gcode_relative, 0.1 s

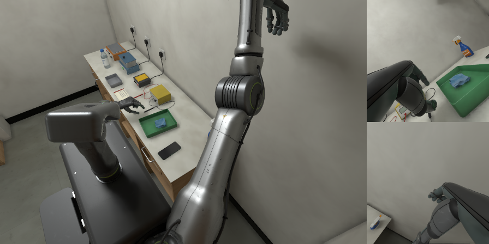R 699 122 1679, 0 0 -100, 100 0 0, 114, tips 18 -13 147, 25 124 148, 5 125 149, -15 125 145, -33 123 122. L 406 783 938, 63 -23 -74, -70 25 -67, 27, tips 18 -24 148, 18 -87 150, 7 -52 89, -12 -48 78, -25 -47 71. Camera 76 -340 2038, 35 57 -74, 83 -56 -3

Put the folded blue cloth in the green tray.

M2
